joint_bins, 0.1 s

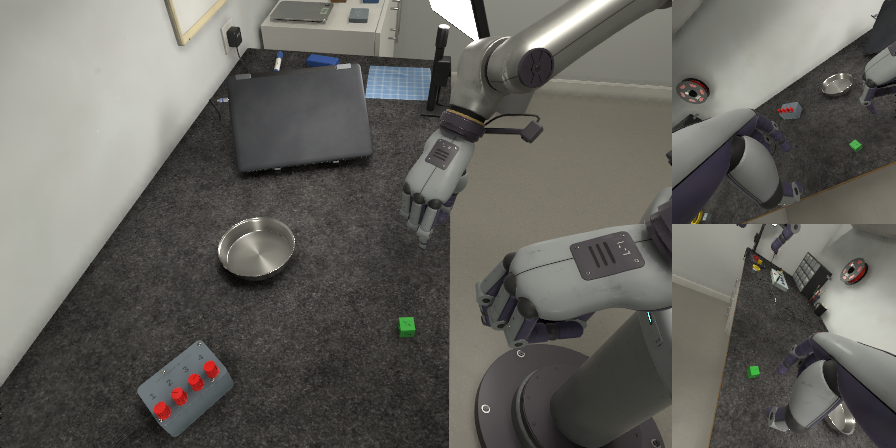R joints -37 50 76 10 34 -43, 521 153 170, 0 2 -100, 33 94 2, 26, tips 16 18 137, 25 84 138, 5 37 98, -11 31 89. L joints -2 -10 130 -57 34 55, 399 361 292, 0 0 -100, -95 -31 0, 24, tips 17 -19 137, 25 -82 138, 6 -36 99, -11 -30 88. Camera 492 614 667, 26 -62 -74, -93 -36 -2

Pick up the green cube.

129 137 114 136 139 110 64 128 128 128 128 128 128 128 128 128 128 128 128 128 128 128 128 128 128 57 128 128 128 128 128 128 128 128 128 128 128 128
